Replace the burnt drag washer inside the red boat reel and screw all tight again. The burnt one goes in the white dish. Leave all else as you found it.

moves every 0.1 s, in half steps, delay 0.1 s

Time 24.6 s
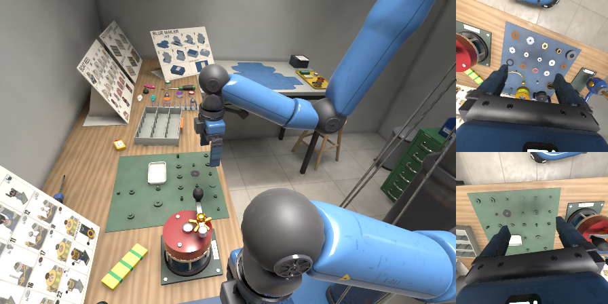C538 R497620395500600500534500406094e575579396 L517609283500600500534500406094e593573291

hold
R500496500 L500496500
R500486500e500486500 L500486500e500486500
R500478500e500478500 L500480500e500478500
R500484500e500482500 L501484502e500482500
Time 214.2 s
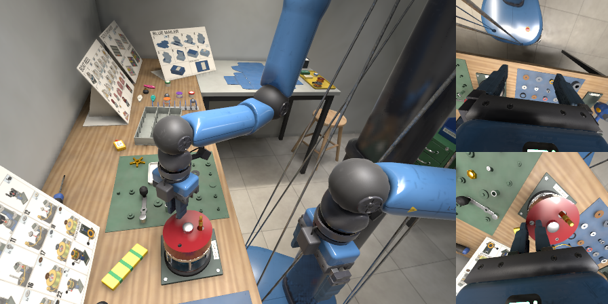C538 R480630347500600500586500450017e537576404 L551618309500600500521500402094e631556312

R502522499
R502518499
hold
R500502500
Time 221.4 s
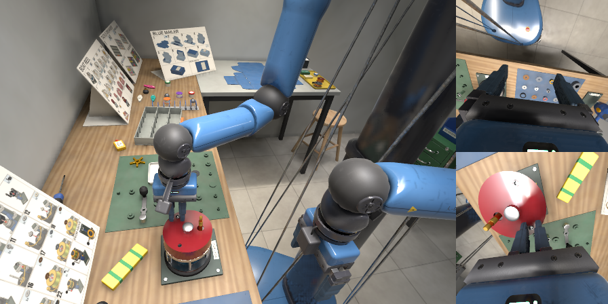C538 R480634347500600500400500500016e537576404 L551618309500600500521500402094e631556312

R501498502500576500500
R501500502500548500500
R500500500500524500500
hold
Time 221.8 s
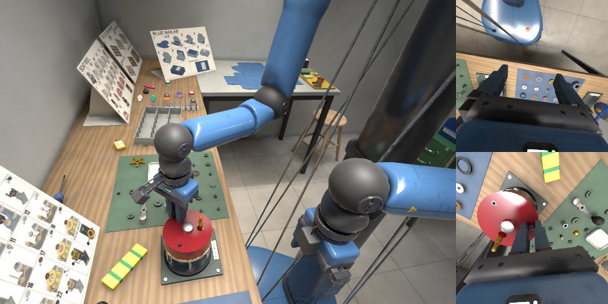C538 R480634348500600500417501555016e537577404 L551618309500600500521500402094e631556312

hold
R500500500500500500484
hold
hold
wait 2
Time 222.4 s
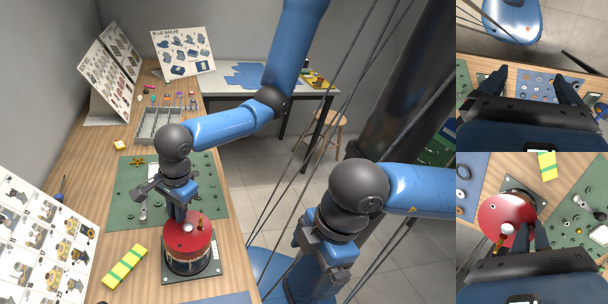C538 R480634347500600499418501558010e537577404 L551618309500600500521500402094e631556312

hold
R498500501501496502500
R498500501501484502500
R498500501500466500500
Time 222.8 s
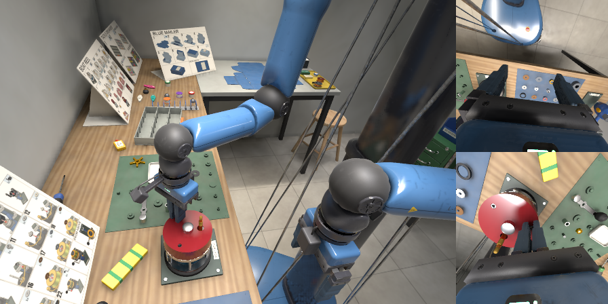C538 R480634347500600500417500556009e537577404 L551618309500600500521500402094e631556312

R498500501500436500500
R498500501500408500500
R498500501500396500500
R498500501500394500500
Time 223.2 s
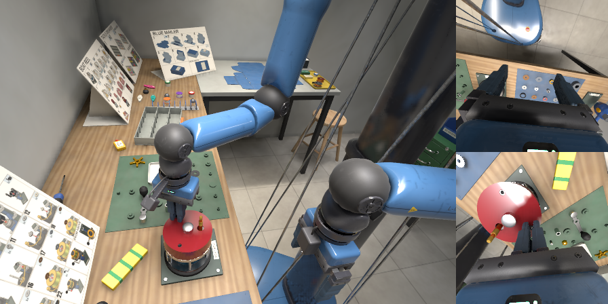C538 R480634347500600500400500505009e537577404 L551618309500600500521500402094e631556312

R498500501500392500500
R498500501500392500500
R498500501500394500500
R498500501500394500500
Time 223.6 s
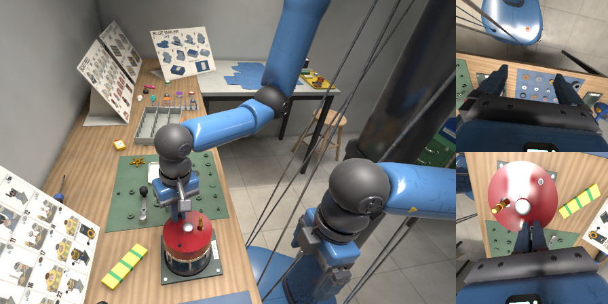C538 R480634347501600500428500431009e537576404 L551618309500600500521500402094e631556312

R497500500501392502500
R497500500500392503500
R497500500498394501500
R497500500500394500500
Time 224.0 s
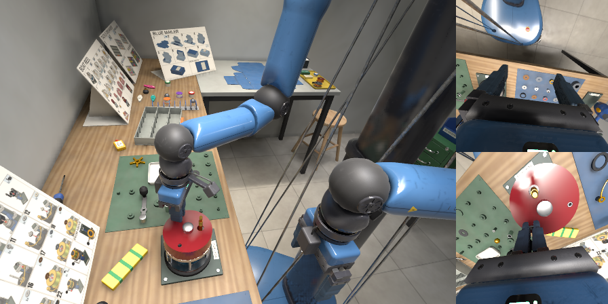C538 R481634348500600500490500401009e537577404 L551618309500600500521500402094e631556312

R497500500500392500500
R497500500500392500500
R497500500500394500500
R497500500500394500500
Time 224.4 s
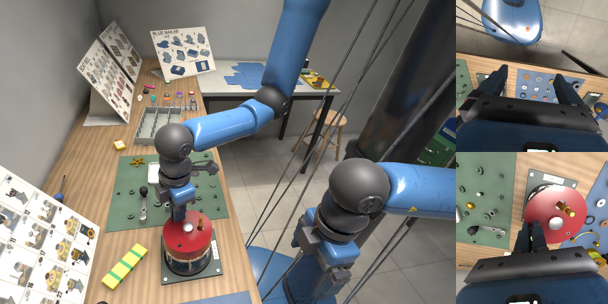C538 R480634348501600500572500431009e537576404 L551618309500600500521500402094e631556312

R497500500498392501500
R497500500498392501500
R497500500500394500500
R499500498500394500500
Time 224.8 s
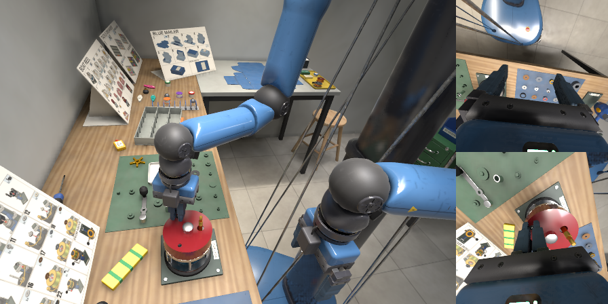C538 R480634348501600500600499505009e537576404 L551618309500600500521500402094e631556312

R499500498498394501500
R499500498498394501500
R499500498500394500500
R499500498500394500500
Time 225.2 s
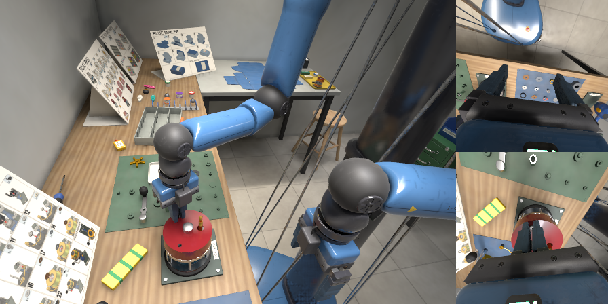C538 R480634348501600500566500576009e537576404 L551618309500600500521500402094e631556312

R499500498498394501500
R500500500498394501500
R500500500500394500500
R500500500500400500500
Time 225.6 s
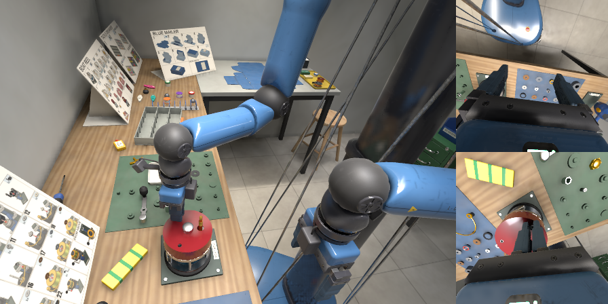C538 R480634348500600500501500600009e537576404 L551618309500600500521500402094e631556312

R500500500500424500500
R500500500500452500500
R498500501500476500500
hold
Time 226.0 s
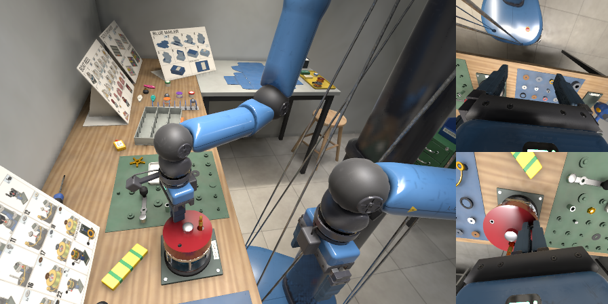C538 R480634347500600500444500583009e537576404 L551618309500600500521500402094e631556312

hold
R498500501500502500515
R500500500500500500507
hold
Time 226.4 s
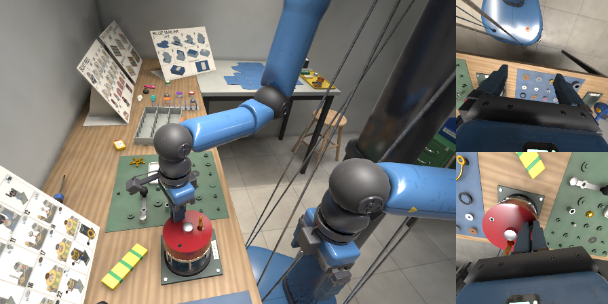C538 R480634347501600500443500582009e537576404 L551618309500600500521500402094e631556312

hold
hold
hold
hold
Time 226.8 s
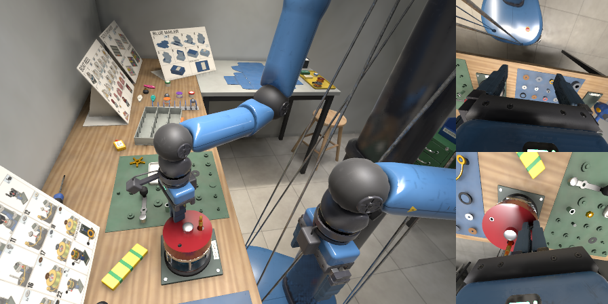C538 R480634347501600500443500582009e537576404 L551618309500600500521500402094e631556312

hold
R498500501500504500500
R500500500500516500500
R500500500500534500500
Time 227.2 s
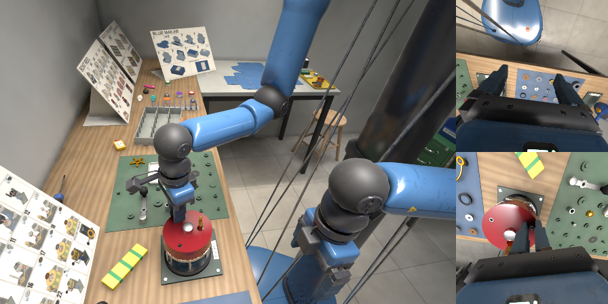C538 R480634348501600500447500585016e537576404 L551618309500600500521500402094e631556312

R500500500500564500500
R500500500500592500500
R500498500500604500500
R500498500500606500500
